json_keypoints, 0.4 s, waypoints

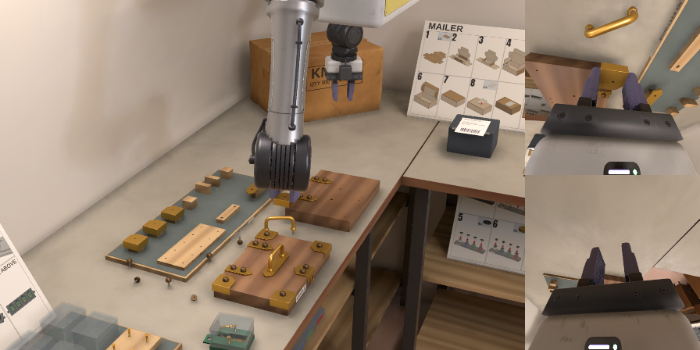R 197 -400 948, 0 0 -100, -86 -50 0, 30. L 137 79 874, 0 1 -100, 100 4 0, 37. Base. Camera -539 1464 1648, 42 -80 -43, -89 -46 -1
{"right": {"points": [196.9, -400.1, 1067.6, 218.2, -387.1, 947.6, 175.2, -412.2, 947.6]}, "left": {"points": [136.9, 78.1, 994.0, 165.9, 79.9, 874.1, 108.7, 77.7, 874.0]}, "base": [0.0, 0.0, 0.000]}

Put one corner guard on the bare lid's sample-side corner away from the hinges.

{"right": {"points": [197.0, -400.3, 1067.4, 218.4, -387.3, 947.4, 175.4, -412.5, 947.4]}, "left": {"points": [41.0, 52.4, 990.7, 64.5, 53.3, 870.6, 17.0, 52.8, 870.7]}, "base": [0.0, 0.0, -0.001]}
